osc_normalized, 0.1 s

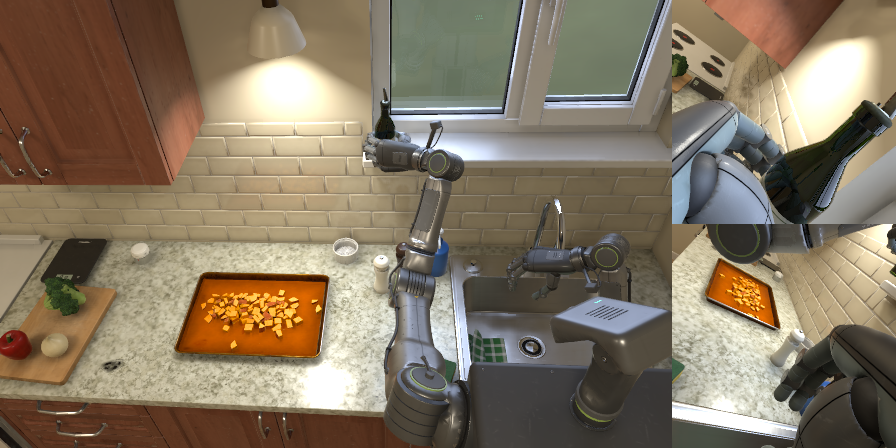R 579 -39 1156, 5 22 -97, 35 91 23, 44, tips 18 25 148, 25 87 149, 5 87 149, -15 87 145, -33 90 130. L 905 341 1429, 95 20 -25, 21 -98 0, 50, tips 18 -21 148, 24 -89 149, 4 -90 149, -15 -90 144, -32 -85 130. Camera -384 311 2292, 73 11 -68, 9 -99 -7

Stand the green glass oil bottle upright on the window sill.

[-0.016, -0.002, -0.117, -0.020, -0.011, 0.047, 0.22, 0.000, 0.000, 0.000, 0.000, 0.000, 0.000, 0.000, 0.000, 0.000, 0.000, 0.000, 0.000, 0.000, 0.000, 0.000, 0.080, -0.120, 0.031, -0.002, -0.004, -0.052, 0.37, 0.000, 0.000, 0.000, 0.000, 0.000, 0.000, 0.000, 0.000, 0.000, 0.000, 0.000, 0.000, 0.000, 0.000, 0.000]
